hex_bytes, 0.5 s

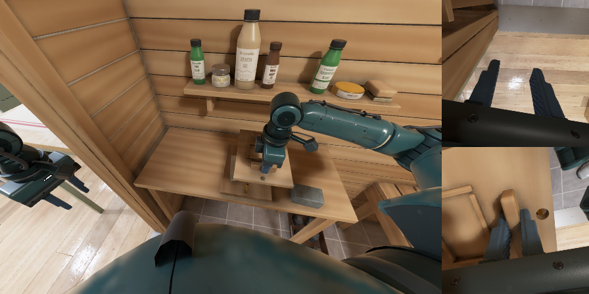R 140 391 290, 0 100 1, -17 1 -98, 14. L -391 386 188, 0 100 0, -36 0 -93, 39. Base. Head -12 46. Camera 515, 0 72 70, 100 0 0

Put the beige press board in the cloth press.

664841821800800800FFA800800800800800800A5B800800800800800
